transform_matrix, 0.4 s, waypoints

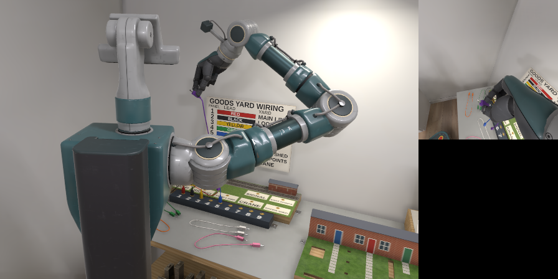R 370 -113 517, -17 34 -92, 88 48 2, 0, tips 15 35 124, 16 56 125, 6 45 63, -10 43 56, -22 42 51. Camera -616 -199 675, 95 4 -30, 5 -100 2
matrix: -0.452 0.875 -0.171 0.370 0.806 0.483 0.341 -0.113 0.382 0.016 -0.924 0.517; gripper: 0.000; thumb: 0.015 0.035 0.124; index: 0.016 0.056 0.125; middle: 0.006 0.045 0.063; ring: -0.010 0.043 0.056; little: -0.022 0.042 0.051

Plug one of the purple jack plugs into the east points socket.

matrix: -0.453 0.875 -0.173 0.367 0.809 0.485 0.332 -0.111 0.374 0.010 -0.927 0.528; thumb: 0.020 0.062 0.113; index: 0.021 0.030 0.112; ring: -0.010 0.044 0.055; little: -0.021 0.041 0.051
